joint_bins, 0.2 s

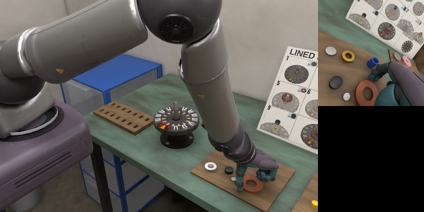R joints 72 69 31 103 10 -17 -56, 456 -313 22, 1 0 -100, 94 -35 1, 67, tips 15 6 124, 24 87 126, 6 89 125, -10 40 66, -21 39 59. Torso joints 826. Base. Camera -128 -538 592, 64 60 -48, 66 -75 -6

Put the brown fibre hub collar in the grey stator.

128 127 128 128 128 129 128 121 128 131 128 128 125 128 128 128 127 128 128 128 128 128 128 128 128 128 128
